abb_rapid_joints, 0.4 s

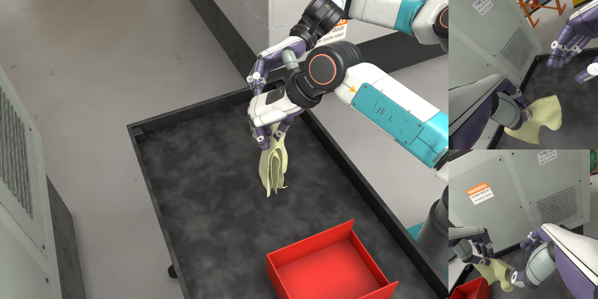R joints 60 72 -34 130 59 -55 107, 542 -196 1088, 40 77 -49, 89 -46 0, 50, tips 15 15 122, 21 80 123, 4 80 123, -13 80 120, -28 82 106. L joints 114 15 -85 81 84 -71 36, 599 -95 1077, 0 0 -100, -83 56 0, 1, tips 16 -35 123, 23 -51 120, 6 -51 124, -13 -49 120, -28 -50 106. Torso joints 303. Camera 853 440 1698, -19 -64 -74, -93 36 -8
T_ROB_R: MoveAbsJ [60.0,71.9,-33.6,129.6,59.1,-55.3,107.3], vmax, fine, tool0;
T_ROB_R: g_MoveTo 49.8;
T_ROB_R: Set_thumb [14.7,15.1,121.9];
T_ROB_R: Set_index [21.1,79.8,122.7];
T_ROB_R: Set_middle [3.7,80.0,122.9];
T_ROB_R: Set_ring [-12.7,80.3,119.6];
T_ROB_R: Set_little [-27.8,81.7,106.4];
T_ROB_L: MoveAbsJ [114.2,14.8,-85.4,81.2,84.2,-70.6,35.9], vmax, fine, tool0;
T_ROB_L: g_MoveTo 0.8;
T_ROB_L: Set_thumb [15.7,-35.0,123.0];
T_ROB_L: Set_index [23.3,-50.7,119.9];
T_ROB_L: Set_middle [5.5,-51.0,124.3];
T_ROB_L: Set_ring [-12.7,-48.8,120.0];
T_ROB_L: Set_little [-28.1,-50.1,106.0];
Set_torso [303.1];

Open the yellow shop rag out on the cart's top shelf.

T_ROB_R: MoveAbsJ [60.1,71.7,-33.6,129.4,59.1,-55.3,107.1], vmax, fine, tool0;
T_ROB_R: g_MoveTo 49.9;
T_ROB_R: Set_thumb [14.9,14.9,121.9];
T_ROB_R: Set_index [21.1,79.4,122.7];
T_ROB_R: Set_middle [3.8,79.3,122.8];
T_ROB_R: Set_ring [-12.7,79.7,119.6];
T_ROB_R: Set_little [-27.7,81.1,106.7];
T_ROB_L: MoveAbsJ [114.1,14.8,-85.4,81.1,84.2,-70.6,35.9], vmax, fine, tool0;
T_ROB_L: g_MoveTo 0.0;
T_ROB_L: Set_thumb [17.8,-60.4,111.6];
T_ROB_L: Set_index [20.3,-40.3,115.7];
T_ROB_L: Set_middle [5.1,-41.7,119.8];
T_ROB_L: Set_ring [-12.6,-47.9,119.6];
